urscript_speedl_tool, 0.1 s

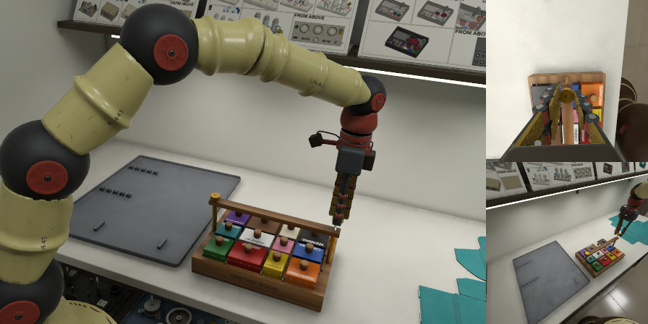R 250 485 734, 0 100 0, -34 0 -94, 23. Base. Camera 1545, 3 45 89, 100 -6 0

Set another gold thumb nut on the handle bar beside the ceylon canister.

speedl(in_tool([-0.013, -0.004, 0.020, 0.00, 0.00, 0.00]), a=5)
rq_move(254)
set_base([0.000, 0.000, 0.00])
